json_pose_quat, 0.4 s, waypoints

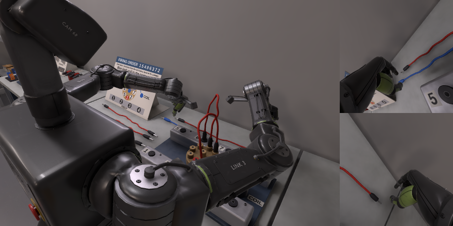R 693 -227 113, -4 -35 -94, 99 11 -8, 13, tips 15 27 124, 15 66 126, 6 43 74, -10 40 66, -21 39 59. L 591 156 107, 2 38 -93, -99 -9 -6, 13, tips 15 -27 124, 15 -67 125, 6 -43 74, -10 -40 66, -22 -39 60. Base. Camera -80 -381 602, 65 57 -50, 65 -76 -2
{"right": {"position": [0.693, -0.227, 0.113], "rotation": [0.102, 0.652, 0.737, -0.146], "gripper": 0.013, "thumb": [0.015, 0.027, 0.124], "index": [0.015, 0.066, 0.126], "middle": [0.006, 0.043, 0.074], "ring": [-0.010, 0.040, 0.066], "little": [-0.021, 0.039, 0.059]}, "left": {"position": [0.591, 0.156, 0.107], "rotation": [0.150, -0.726, 0.659, 0.122], "gripper": 0.013, "thumb": [0.015, -0.027, 0.124], "index": [0.015, -0.067, 0.125], "middle": [0.006, -0.043, 0.074], "ring": [-0.010, -0.040, 0.066], "little": [-0.022, -0.039, 0.060]}, "base": [0.000, 0.000, 0.000]}

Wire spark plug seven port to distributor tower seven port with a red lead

{"right": {"position": [0.666, -0.232, 0.047], "rotation": [0.232, 0.667, 0.669, -0.230], "gripper": 0.012, "thumb": [0.015, 0.027, 0.125], "index": [0.016, 0.066, 0.126], "little": [-0.022, 0.039, 0.058]}, "left": {"position": [0.668, 0.184, 0.048], "rotation": [0.230, -0.667, 0.671, 0.229], "middle": [0.006, -0.044, 0.074], "little": [-0.021, -0.039, 0.060]}}
